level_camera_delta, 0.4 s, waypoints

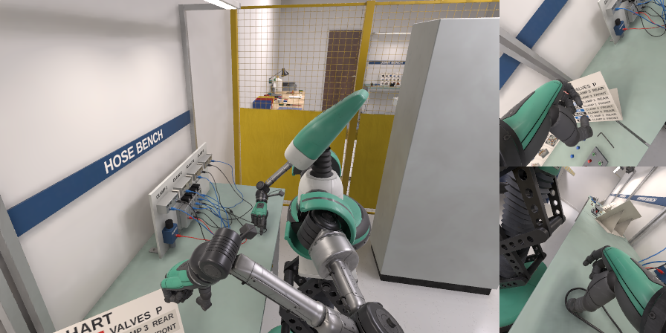R 62 859 1173, 3 95 -32, -23 -30 -93, 51, tips 15 2 124, 15 91 125, 6 44 74, -10 40 66, -22 39 59. L -124 506 439, 0 100 0, 81 0 -59, 10, tips 18 -29 106, 18 -65 107, 6 -43 74, -10 -40 65, -21 -39 59. Base. Camera 886, 0 40 92, 100 1 0

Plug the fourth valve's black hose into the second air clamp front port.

R493500445498492500496t506504500m500501499r500500500l500500499 L500500500t500501500i500500500m500500500r500500500l500500500 B500500500
